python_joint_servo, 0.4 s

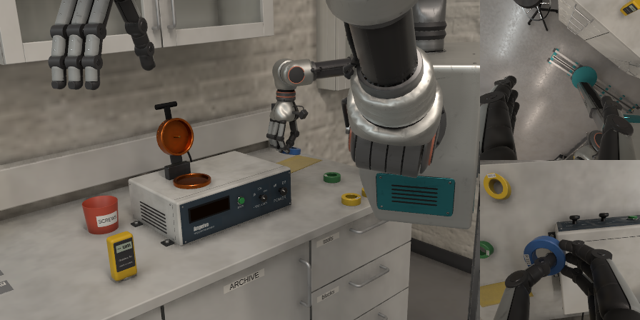R joints 87 83 -91 117 90 -84 -28, 483 -509 191, 4 6 -100, 48 87 7, 12, tips 0 -15 146, 23 8 144, 0 15 145, -23 6 144. L joints 6 133 9 90 -46 103 -84, 383 453 568, 0 0 -100, 0 -100 0, 126, tips 0 76 145, 23 -74 147, 0 -74 147, -23 -74 147. Torso joints 829. Base. Camera -13 994 639, 38 -88 -29, -92 -38 -5
right.servo_j([1.525, 1.446, -1.584, 2.035, 1.570, -1.458, -0.481])
right.gripper.move(0.012)
right.move_thumb(0.000, -0.015, 0.146)
right.move_index(0.023, 0.008, 0.144)
right.move_middle(0.000, 0.015, 0.145)
right.move_ring(-0.023, 0.006, 0.144)
left.servo_j([0.112, 2.319, 0.159, 1.573, -0.802, 1.796, -1.458])
left.gripper.move(0.126)
left.move_thumb(0.000, 0.076, 0.145)
left.move_index(0.023, -0.074, 0.147)
left.move_middle(0.000, -0.074, 0.147)
left.move_ring(-0.023, -0.074, 0.147)
torso.move(0.829)
base.move(0.000, 0.000, 0.000)

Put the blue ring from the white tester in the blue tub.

right.servo_j([1.494, 1.610, -1.572, 2.046, 1.577, -1.447, -0.634])
right.gripper.move(0.000)
right.move_thumb(0.000, -0.002, 0.141)
right.move_index(0.023, 0.001, 0.142)
right.move_middle(0.000, 0.008, 0.143)
right.move_ring(-0.023, -0.001, 0.141)
left.servo_j([0.112, 2.319, 0.159, 1.573, -0.803, 1.796, -1.458])
